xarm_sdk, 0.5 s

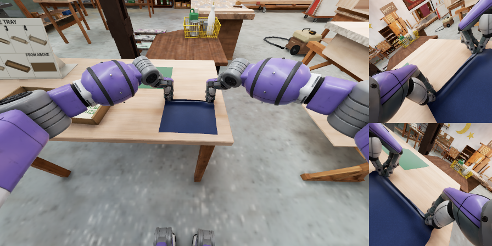R 651 -98 867, 0 5 -100, 97 26 2, 0, tips 16 38 125, 22 51 126, 4 53 125, -13 47 122. L 651 97 867, 0 -5 -100, -97 26 -1, 0, tips 14 -40 125, 21 -53 126, 3 -52 126, -12 -47 122. Base. Camera 172 3 1273, 62 3 -79, 4 -100 0
right.set_servo_cartesian([651.4, -97.6, 866.6, 179.1, -3.0, 104.9])
right.set_gripper_position(0)
right.move_thumb(15.7, 38.2, 125.0)
right.move_index(22.2, 50.7, 125.8)
right.move_middle(4.3, 53.1, 125.3)
right.move_ring(-12.7, 46.6, 121.6)
left.set_servo_cartesian([651.1, 96.5, 866.5, -179.2, -2.9, -105.0])
left.set_gripper_position(0)
left.move_thumb(14.5, -39.8, 124.7)
left.move_index(20.9, -53.1, 126.4)
left.move_middle(3.1, -51.8, 125.8)
left.move_ring(-12.3, -46.9, 121.7)
base.move(0.0, 0.0, 0.0)

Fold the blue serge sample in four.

right.set_servo_cartesian([635.5, -98.0, 889.1, 175.0, -1.7, 105.0])
right.move_thumb(19.2, 73.1, 107.4)
right.move_index(18.3, 29.2, 115.9)
right.move_middle(4.3, 42.1, 120.3)
right.move_ring(-12.7, 47.4, 121.5)
left.set_servo_cartesian([636.3, 98.7, 888.8, -175.1, -1.7, -105.2])
left.move_thumb(19.0, -74.3, 107.6)
left.move_index(18.7, -31.1, 116.3)
left.move_middle(4.6, -41.6, 120.6)
left.move_ring(-12.3, -47.1, 121.7)
base.move(0.0, 0.2, 0.0)
